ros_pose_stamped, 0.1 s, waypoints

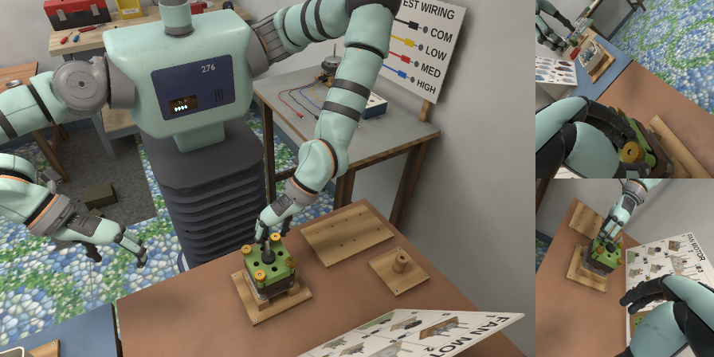R 422 -253 212, 0 0 -100, 51 86 0, 65, tips 12 1 104, 20 78 105, 5 79 105. L 441 30 124, 0 0 -100, -1 100 0, 26, tips 14 -20 104, 20 -59 105, 5 -58 105. Base. Camera 833 -146 664, -69 30 -66, 43 90 -5
right_pose: {position: {x: 0.4223, y: -0.2529, z: 0.2122}, orientation: {x: -0.262, y: -0.965, z: 0.000, w: 0.001}}
right_gripper: {position: 0.0647}
right_thumb: {thumb_x: 0.0122, thumb_y: 0.0011, thumb_z: 0.1039}
right_index: {index_x: 0.0202, index_y: 0.0783, index_z: 0.1054}
right_middle: {middle_x: 0.0050, middle_y: 0.0785, middle_z: 0.1049}
left_pose: {position: {x: 0.4410, y: 0.0298, z: 0.1235}, orientation: {x: 0.005, y: -1.000, z: -0.001, w: 0.001}}
left_gripper: {position: 0.0263}
left_thumb: {thumb_x: 0.0142, thumb_y: -0.0197, thumb_z: 0.1043}
left_index: {index_x: 0.0202, index_y: -0.0588, index_z: 0.1050}
left_middle: {middle_x: 0.0047, middle_y: -0.0584, middle_z: 0.1053}
base: {forward: 0.0000, left: 0.0000, turn_left: 0.000}

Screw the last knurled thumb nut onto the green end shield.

right_pose: {position: {x: 0.4228, y: -0.2528, z: 0.2120}, orientation: {x: -0.264, y: -0.964, z: -0.001, w: -0.002}}
right_gripper: {position: 0.0656}
right_thumb: {thumb_x: 0.0122, thumb_y: 0.0010, thumb_z: 0.1039}
right_index: {index_x: 0.0202, index_y: 0.0788, index_z: 0.1053}
right_middle: {middle_x: 0.0050, middle_y: 0.0784, middle_z: 0.1049}
left_pose: {position: {x: 0.4414, y: 0.0294, z: 0.1237}, orientation: {x: 0.422, y: -0.906, z: 0.000, w: 0.001}}
left_gripper: {position: 0.0270}
left_thumb: {thumb_x: 0.0144, thumb_y: -0.0195, thumb_z: 0.1042}
left_index: {index_x: 0.0202, index_y: -0.0591, index_z: 0.1049}
left_middle: {middle_x: 0.0057, middle_y: -0.0592, middle_z: 0.1053}
base: {forward: 0.0000, left: -0.0001, turn_left: 0.001}
